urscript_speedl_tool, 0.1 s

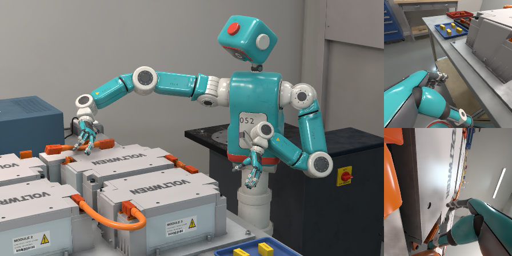R -336 584 1831, -43 76 -49, 67 -10 -74, 58, tips 7 -2 83, 16 66 83, 4 66 83, -6 26 44, -14 26 39. L 149 663 1812, -72 67 -16, -46 -30 84, 63, tips 10 8 81, 14 -69 82, 3 -70 83, -8 -70 80, -19 -69 68. Camera 1588, 0 27 96, 100 0 0

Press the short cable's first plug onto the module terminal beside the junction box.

speedl(in_tool([-0.003, 0.009, -0.004, 0.00, 0.00, 0.00]), a=5) # right
rq_move(0) # right
set_thumb([0.013, 0.012, 0.011]) # right
set_index([0.000, 0.000, 0.000]) # right
set_middle([0.000, 0.000, 0.000]) # right
set_ring([0.000, 0.000, 0.000]) # right
set_little([0.000, 0.000, 0.000]) # right
speedl(in_tool([0.000, 0.000, 0.000, 0.00, 0.00, 0.00]), a=5) # left
rq_move(0) # left
set_thumb([0.000, 0.000, 0.000]) # left
set_index([0.000, 0.000, 0.000]) # left
set_middle([0.000, 0.000, 0.000]) # left
set_ring([0.000, 0.000, 0.000]) # left
set_little([0.000, 0.000, 0.000]) # left
